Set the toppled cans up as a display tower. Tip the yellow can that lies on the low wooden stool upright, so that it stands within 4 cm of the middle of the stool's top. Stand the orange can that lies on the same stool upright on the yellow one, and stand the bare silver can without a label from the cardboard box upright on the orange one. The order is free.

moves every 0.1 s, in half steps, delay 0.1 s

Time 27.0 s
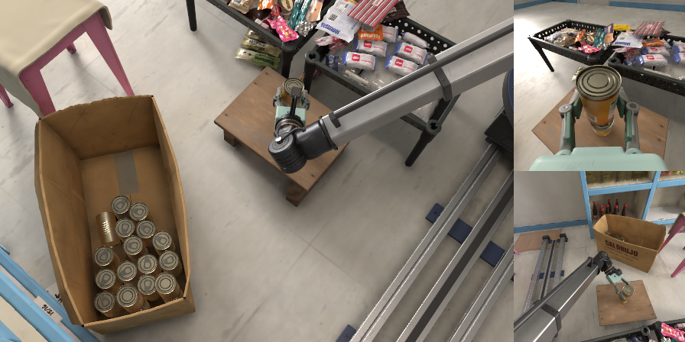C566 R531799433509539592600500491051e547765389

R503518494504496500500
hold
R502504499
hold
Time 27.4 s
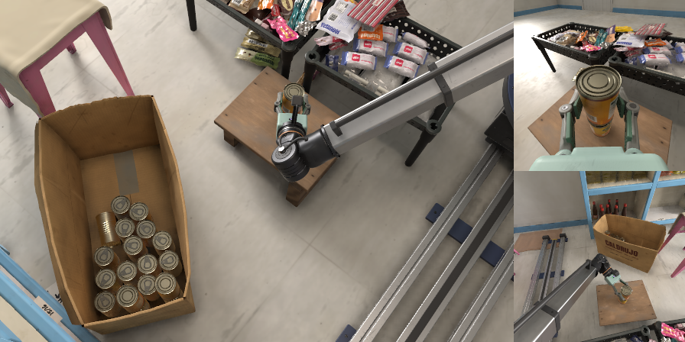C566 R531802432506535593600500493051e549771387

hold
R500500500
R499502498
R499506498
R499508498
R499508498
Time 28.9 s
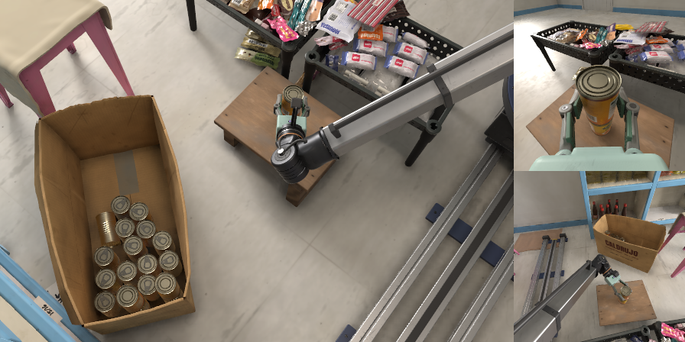C566 R531804432507535593600500493051e548773387

hold
hold
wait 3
R500500500500500500533
hold
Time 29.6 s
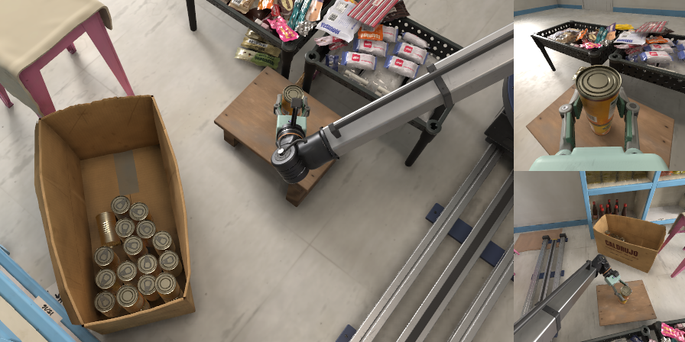C566 R531804432506535593600500493051e548773387

hold
hold
hold
hold
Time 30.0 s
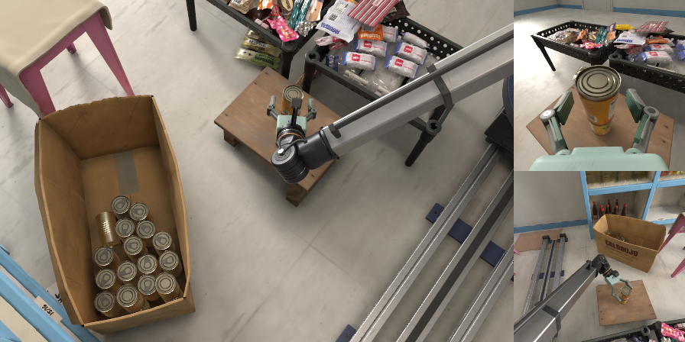C566 R531804432506535593600500493084e548773387

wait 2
R499498491
R500496481
R502494464
R504490451498500501500
R499480436494500501500
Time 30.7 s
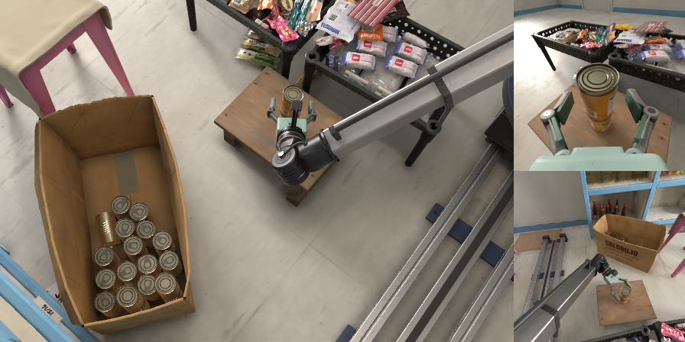C566 R531803429506535593600500493084e549772384

R491470426489500502500
R480462426482498501500
R471456436477496500500
R467454448470494501500
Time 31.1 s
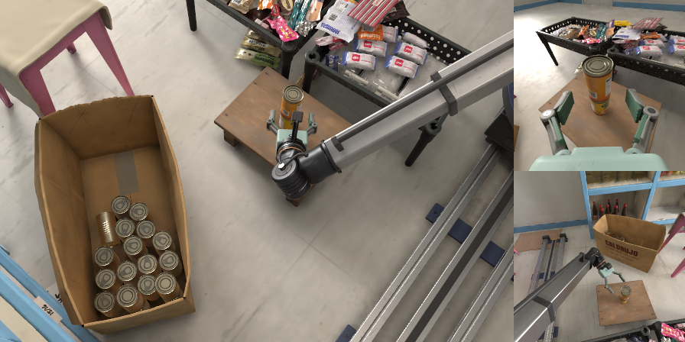C566 R530799418506540591600501493084e548766375

R469456455466492501500
R470458462463488501500
R473460465462486499500
R472460468462486499500
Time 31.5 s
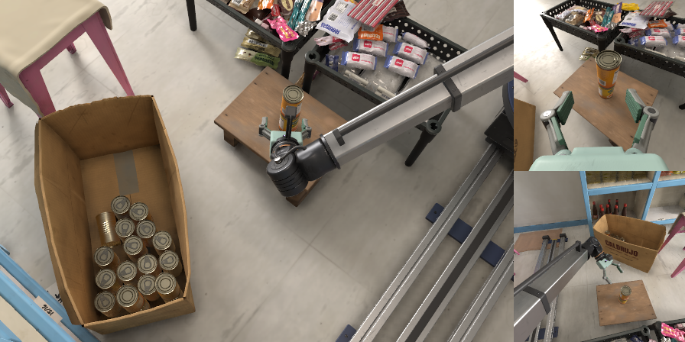C566 R524792409502557582600501498084e545751372

R474462467461486500500
R474462467460488498500
R474462467460486498500
R471462466460486496500
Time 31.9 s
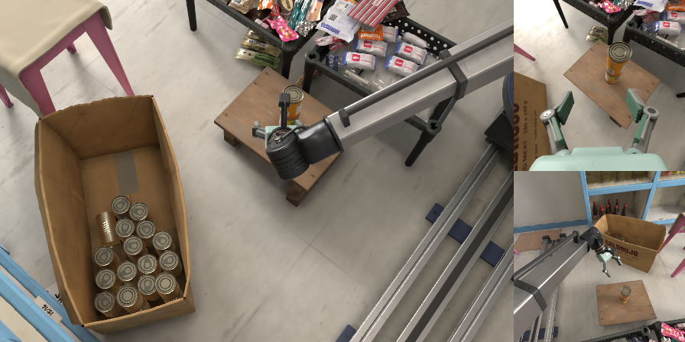C566 R520785404496574567600501506084e544736375

R466462466460486496500
R465464467462488495500
R462464471462488495500
R460468472461488493500
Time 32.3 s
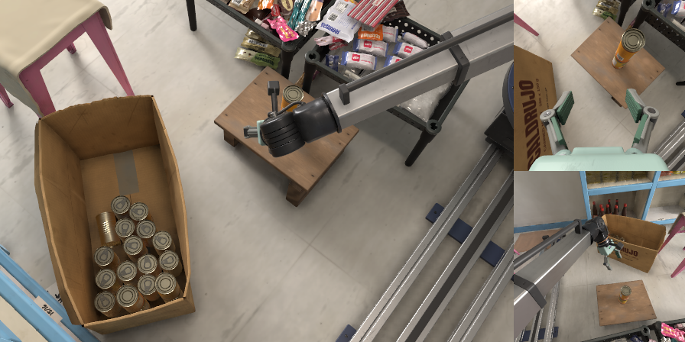C566 R514778398493588548599500514084e541723379

R455468475461488493500
R452470477461488493500
R451468480463488492500
R453470483465490493500
